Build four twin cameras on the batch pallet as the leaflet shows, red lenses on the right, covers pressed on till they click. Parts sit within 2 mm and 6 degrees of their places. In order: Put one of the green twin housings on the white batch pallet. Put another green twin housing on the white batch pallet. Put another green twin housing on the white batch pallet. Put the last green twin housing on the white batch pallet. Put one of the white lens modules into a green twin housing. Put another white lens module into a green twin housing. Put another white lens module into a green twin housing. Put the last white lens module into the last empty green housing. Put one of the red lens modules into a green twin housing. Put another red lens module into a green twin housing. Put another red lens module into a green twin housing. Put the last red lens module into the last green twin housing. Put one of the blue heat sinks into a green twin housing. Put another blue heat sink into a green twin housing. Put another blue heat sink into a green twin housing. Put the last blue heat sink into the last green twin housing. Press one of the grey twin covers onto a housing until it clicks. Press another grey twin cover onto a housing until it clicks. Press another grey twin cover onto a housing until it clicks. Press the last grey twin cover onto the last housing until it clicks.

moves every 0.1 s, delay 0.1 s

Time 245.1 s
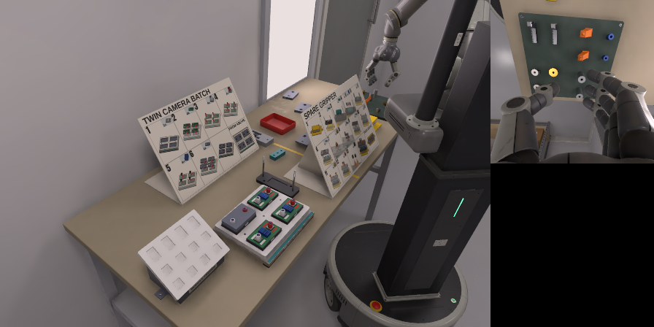C536 R656653632500600500418500558046t500464676i530534678m500533678r470534678e679516563

B499500580
B500500579
B500500578
B500500575
B500500571
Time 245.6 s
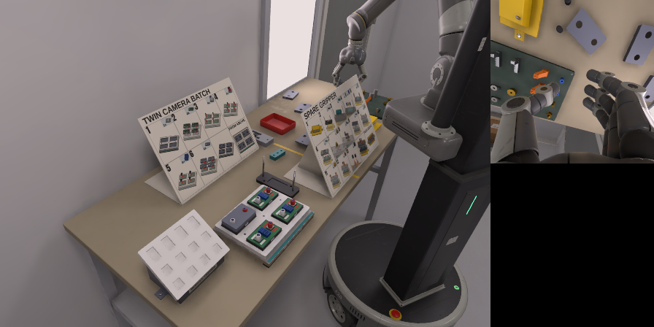C536 R615653621500600500405500530046t500464676i530534678m500533678r470534678e657516561

B500500566
B500500561
B500500553
B500500545
B500500537
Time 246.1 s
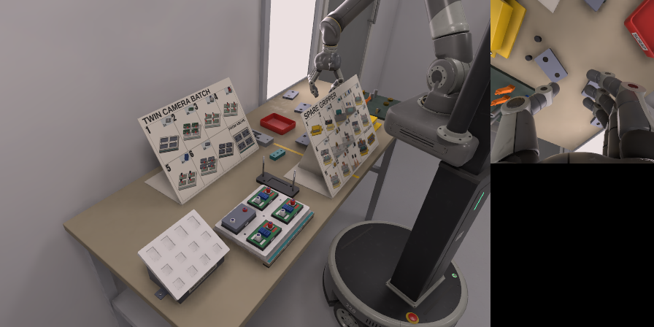C536 R586653603500600500400500506046t500464676i530534678m500533678r470534678e641516556

R501500501 B500500529
B500500519
B500500510
R501500501
hold
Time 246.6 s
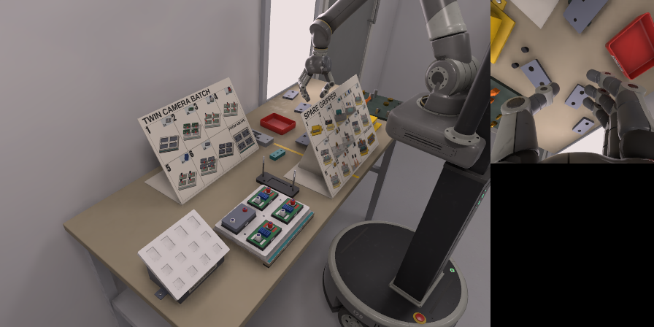C536 R576653594500600500400500497046t500464676i530534678m500533678r470534678e635516553

hold
R500498500
R500491500
R503484501500499500500
R517489503500493500500
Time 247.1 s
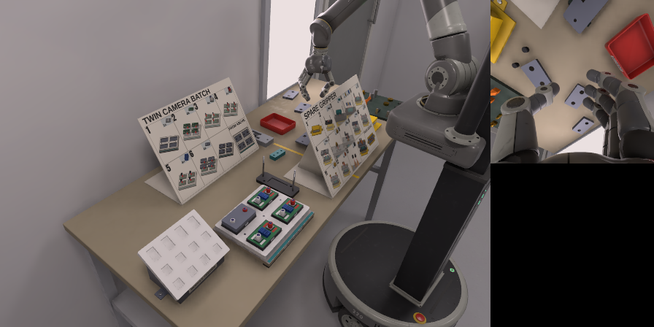C536 R576651594500600500400500497046t500464676i530534678m500533678r470534678e636516552

R532500506500486500500
R539512509500481500500
R540520509500478500500
R536525507500479500500
R531525506500482500500
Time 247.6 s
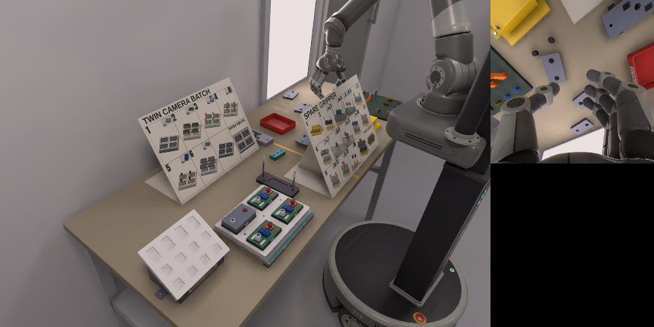C536 R592653598500600500405500469046t500464676i530534678m500533678r470534678e645514552

R520523504500489500500
R509520502500496500500
R503512500
hold
hold
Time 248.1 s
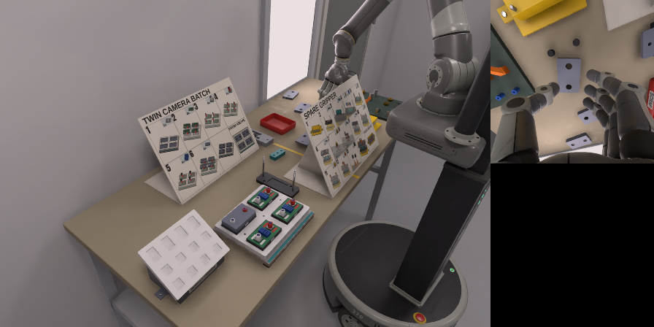C536 R601664600499600499412499453046t500464676i530534678m500533678r470534678e647518559

hold
hold
R502511501500498499500
R504521502500496499500
R503523502
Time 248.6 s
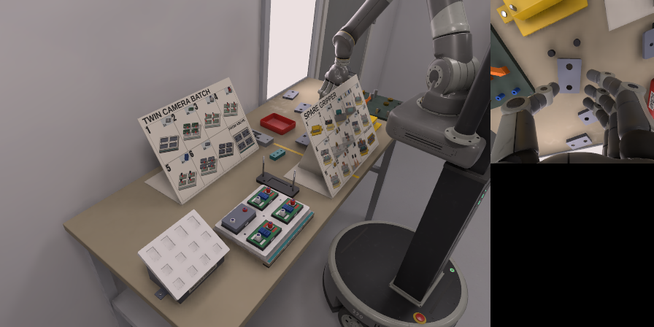C536 R602666600500600500412500452046t500464676i530534678m500533678r470534678e647519560

R501517501
R501512499
R500509500
hold
R500501500
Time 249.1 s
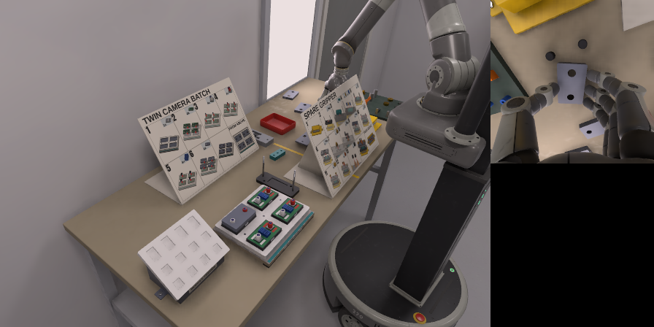C536 R603675600501600500414500450046t500464676i530534678m500533678r470534678e644523566

hold
hold
hold
Rt500508500i500491500m500492500r500492500
Rt500511500i500488500m500489500r500488500
Rt500511500
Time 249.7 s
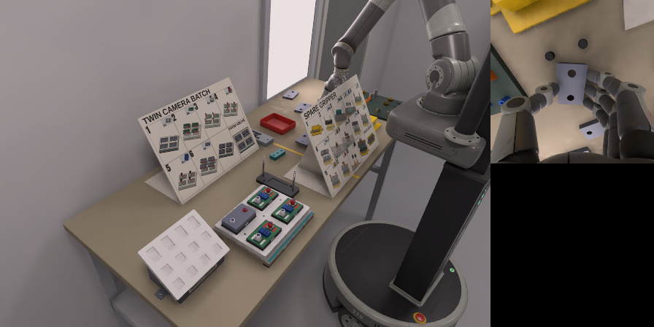C536 R603675600500600500414500450044t500465676i530532678m500532678r470533678e644524566

Rt500503500i500498500m500499500r500499500
Rt500505498i500498499m500499499r500499499
Rt500508497i500497498m500497498r500497498
R500500500m500497499r500497499
R499499500
R499495500
R500490500
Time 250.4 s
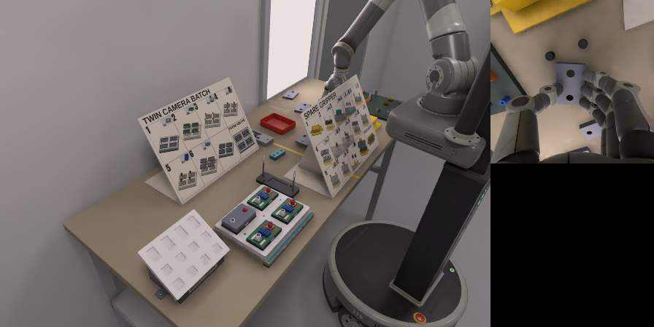C536 R603675600500600500414500450031t500471676i530525678m500526678r470526678e644523566

R501486500
R500483500
R500486500
R500494500500500500500
R500499500
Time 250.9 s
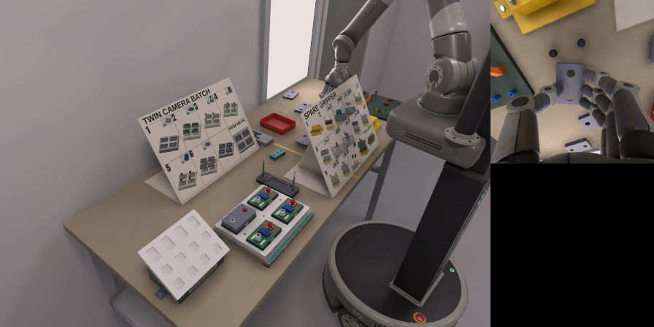C536 R602668601500600500414500450031t500471676i530526678m500526678r470526678e646520562

hold
hold
R496489494500501500500
R490477489500502500500
R485465482500503500500
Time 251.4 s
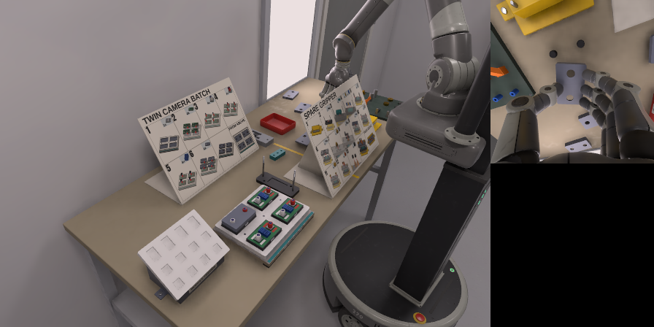C536 R602666600500600500413500450031t500471676i530526678m500526678r470526678e647518560

R482459478500504500500
R479458475500505500500
R477460472499506500500
R475463470499506500500
R473465467499506500500
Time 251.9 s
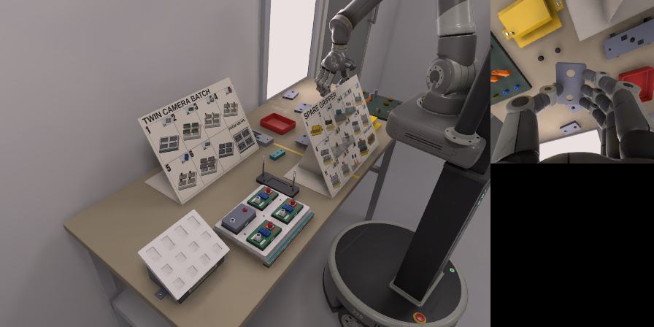C536 R592645587500600501409500458031t500471676i530526678m500526678r470526678e648508542

R471469464499507500500
R470474463499507500500
R468480461499507500500
R467484460500508500500
R466489459500508500500
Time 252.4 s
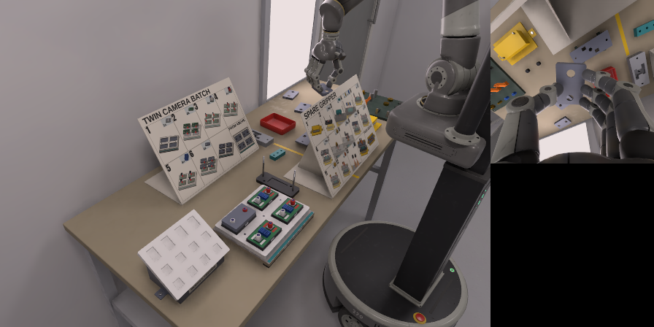C536 R576629567500600500405500470031t500471676i530526678m500526678r470526678e646503527

R465493458499508500500
R466497458499508500500
R466501457499508500500
R466503456500508501500
R467505456500508501500
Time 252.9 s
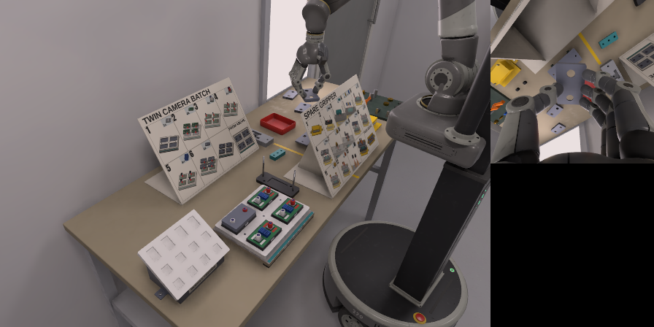C536 R557626544501600500401501485031t500471676i530526678m500526678r470526678e638504525

R468506456499508501500e475509506
R468508457499508501500
R469509457500508501500
R470510455500508500500
R472510453500508500500
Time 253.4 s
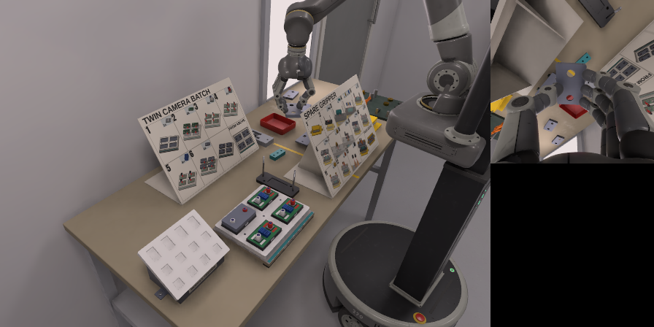C536 R539630520500600500400500501031t500471676i530526678m500526678r470526678e624510527

R473511454500508501500
R475511454500508501500
R478510454500508501500
R480510454499508501500
R483510455499508502500
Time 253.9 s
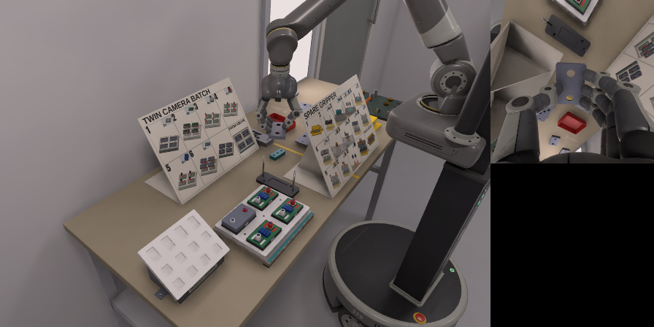C536 R525636494501600501401501517031t500471676i530526678m500526678r470526678e606518520

R486510453500508501500
R488510450500508501500
R489511448500508501500
R491512448500509501500e481517476
R493512447499509501500
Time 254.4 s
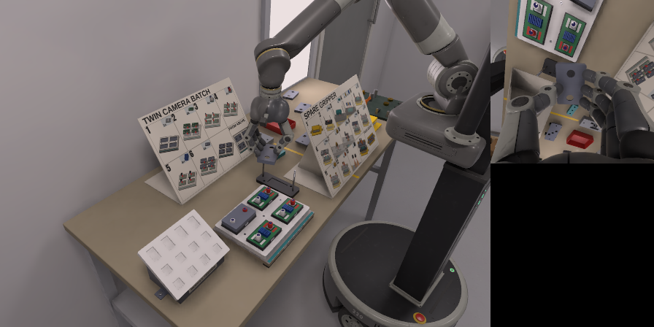C536 R518642467501600501405500532031t500471676i530526678m500526678r470526678e594526507

R494513447499509501500
R495514447500509501500
R496516448500508501500
R497518449500508501500
R497519450500508501500
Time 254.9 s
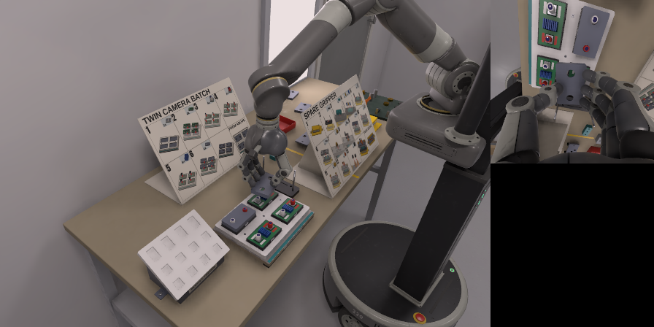C536 R514650437501600501412500548031t500471676i530526678m500526678r470526678e585537490

R497520451499508501500
R497520455499507501500
R498517466499506501500
R499513476499504501500
R500506488500502501500
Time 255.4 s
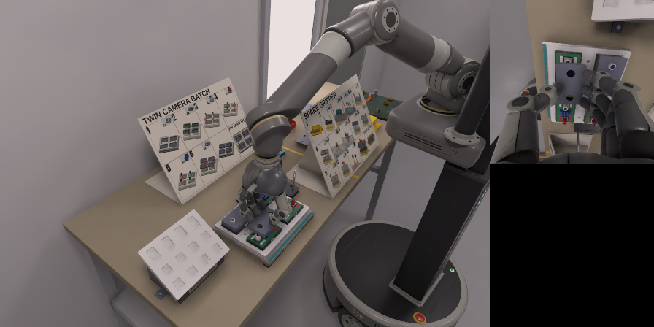C536 R513660412501600500420500560031t500471676i530526678m500526678r470526678e581552473

R500502497
hold
R500499501499500500500
hold
hold
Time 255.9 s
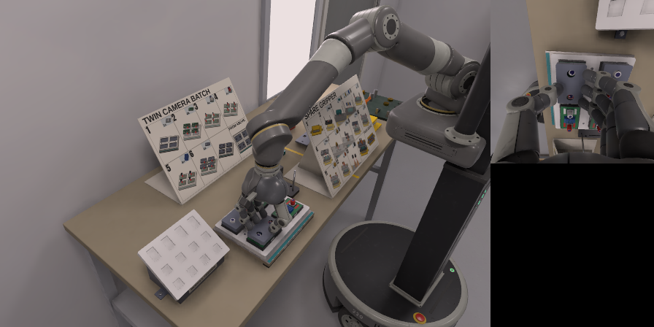C536 R513662409500600500421500562031t500472675i530526678m500526678r470523677e580554470

R500502501
R499505501
R499506501
R500504501
hold
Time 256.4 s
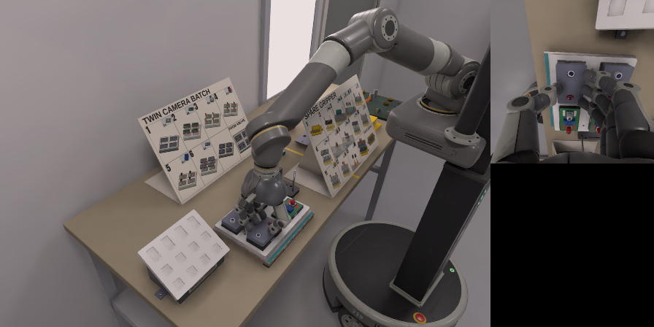C536 R513664410500600500421500562031t500472675i530526678m500526678r470523677e580555470

hold
hold
R500502500
R500503500
R500504500
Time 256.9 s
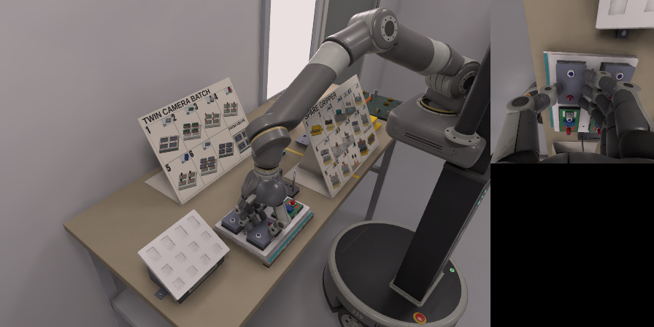C536 R513665410500600500421500562031t500472675i530526678m500526678r470523677e580555470

R501505500
R501506500
R501506500
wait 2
R501504501
R501501501
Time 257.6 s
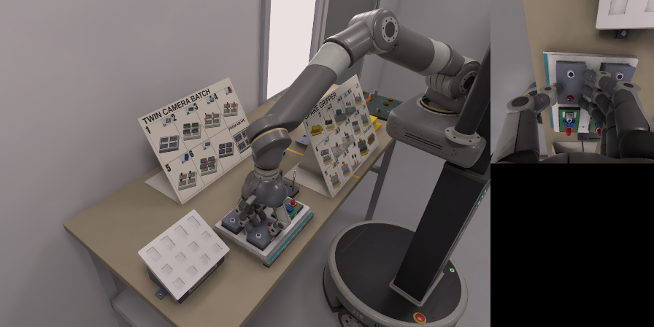C536 R513665410500600501421499562031t500472675i530526678m500526678r470523676e580556470

R501499500
R501497500
R500497500
hold
hold
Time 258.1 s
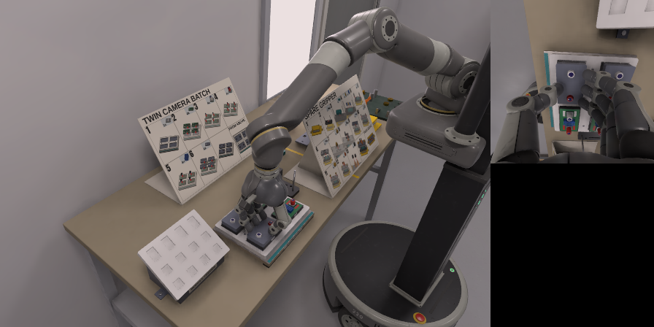C536 R513664410500600500421500562031t500472675i530526678m500526678r470523677e580555470

hold
R501501500
R500503500
R500503500
hold
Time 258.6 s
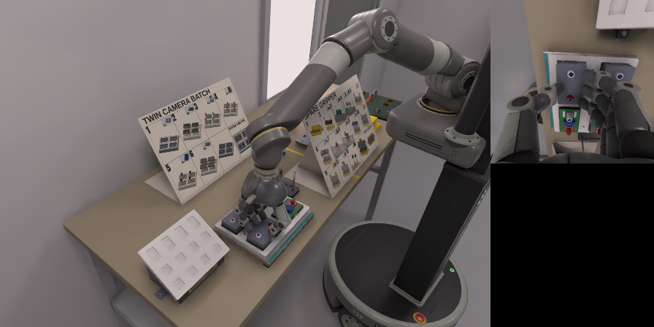C536 R513665410500600500421500562031t500472675i530526678m500526678r470523677e580555470

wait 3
Rt500506498i500497499m500497499r500501500
Rt500500499i500501500m500501500r500505501
Rt500494500i500506500m500506500r500509501
R500501501t500492500i500507500m500507500r500510501
R500501501t500492501i500507500r500511502
Rr500510502
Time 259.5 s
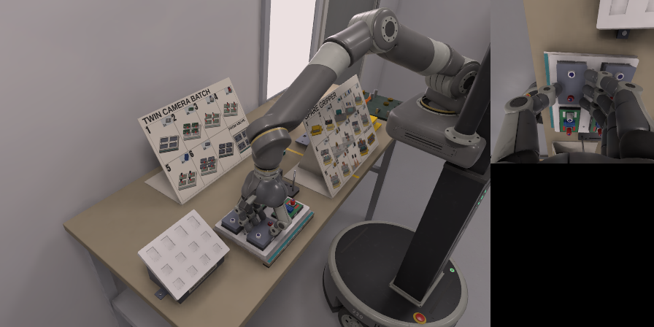C536 R513665409500600500421500562039t500468675i530530678m500530678r470527677e580555470

Rt500498501r500504501
Rr500501500
R501496506r500499500
R502489515
R504482528r500499500
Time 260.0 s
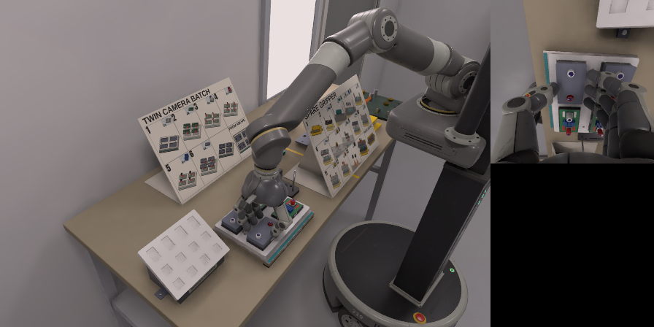C536 R513665410500600500421500562046t500464676i530534678m500533678r470535678e580555471

R505477540500499500500e507471531
R506476547
R507477549500499499500
R508480550500499499500
R507484552
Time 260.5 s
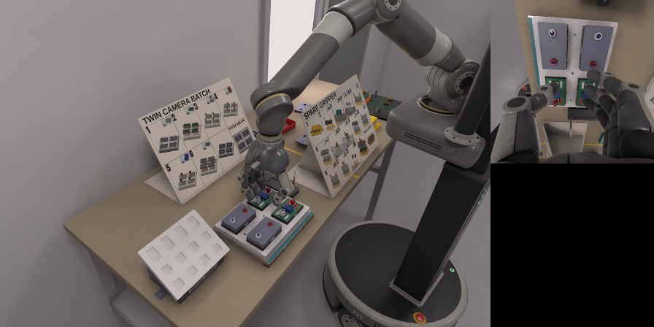C536 R516653432499600500421500561046t500464676i530534678m500533678r470534678e585539487

R508486553501499499500
R508488553501498499500
R509490553
R509493553500499499500
R509494552
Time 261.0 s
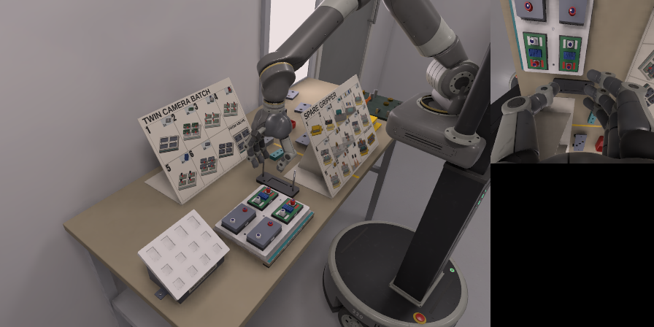C536 R520646461500600500419500559046t500464676i530534678m500533678r470534678e594526503

R510495550500499500500e515489526
R510497548
R511498548501499499500
R512498548501498499500
R514499550
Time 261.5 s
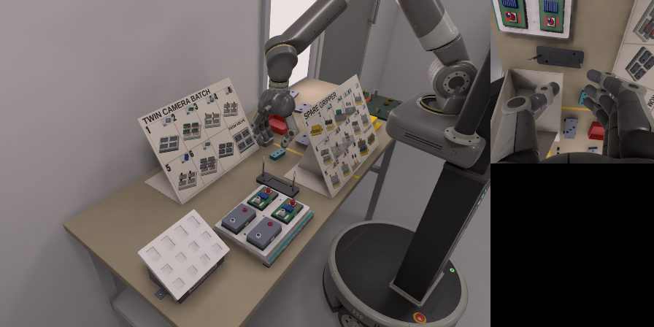C536 R525644488500600500418500557046t500464676i530534678m500533678r470534678e603520516

R515499552500499500500
R515500553
R516501552500499499500
R517501551500498499500
R517501552
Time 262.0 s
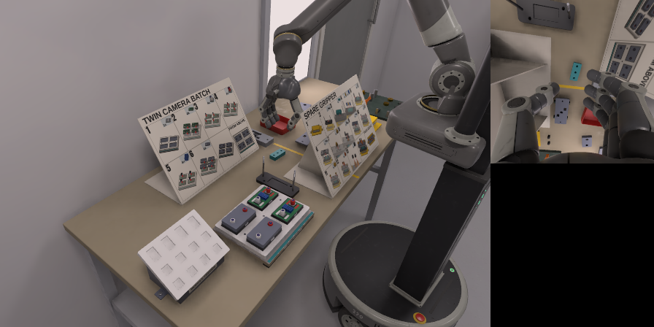C536 R533644517500600500416500555046t500464676i530534678m500533678r470534678e612516526

R517502552501499500500
R517503551501498500500
R517503551
R518504551500499500500
R519505551500499500500e511504522
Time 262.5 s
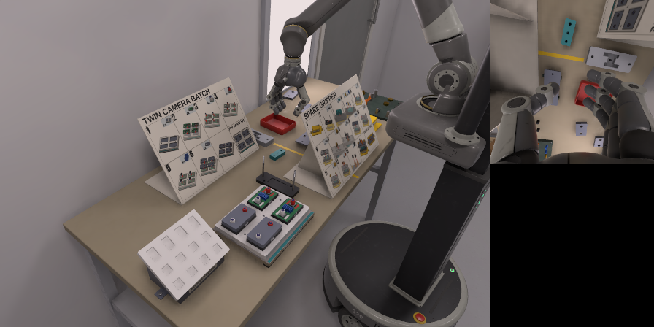C536 R542645545500600500415500552046t500464676i530534678m500533678r470534678e619515535

R518506551500498499500
R518506551
R518507550500499500500
R518509550501499500500
R518510551501499500500
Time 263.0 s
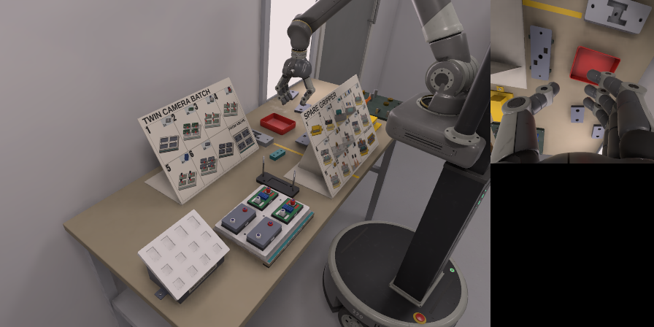C536 R552648573500600499413501550046t500464676i530534678m500533678r470534678e625518547

R518512550500498500500
R518514549
R518517549501499500500
R517518547501499500500
R516519544
